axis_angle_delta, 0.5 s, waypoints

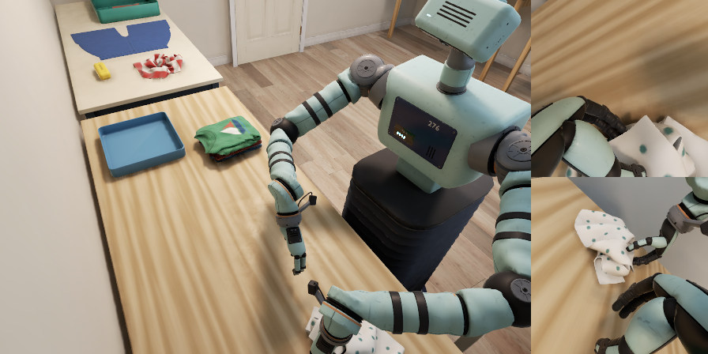R 497 30 78, 0 0 -100, 35 94 0, 36, tips 12 15 104, 17 64 105, 4 64 105. L 547 225 54, -50 -20 -84, -78 -32 54, 44, tips 13 -11 105, 18 -67 105, 3 -68 105. Base. Camera 826 392 851, -39 -61 -69, -85 53 1

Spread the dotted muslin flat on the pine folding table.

right position: 0.0 0.0 0.0; gripper: 3.6; thumb: 0.0 0.0 0.0; index: 0.0 0.0 0.0; middle: 0.0 0.0 0.0
left position: 0.0 0.0 0.0; gripper: 2.7; thumb: 0.0 -0.8 0.0; index: 0.0 1.0 0.0; middle: 0.0 1.0 0.0
